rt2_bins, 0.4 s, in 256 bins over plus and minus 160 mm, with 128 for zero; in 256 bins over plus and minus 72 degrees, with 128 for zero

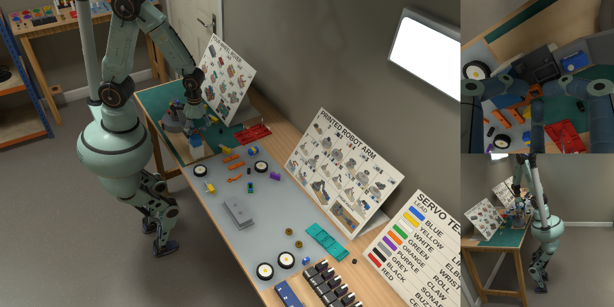R 217 -213 957, -7 -2 -100, 85 53 -7, 21, tips 0 -20 132, 14 7 131, -17 10 133. Base. Camera -229 -1352 2008, 34 63 -70, 88 -48 -1

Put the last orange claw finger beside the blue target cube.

0 128 128 157 128 128 128 212 128 128 129 129 129 129 128 128 128 128 128 128
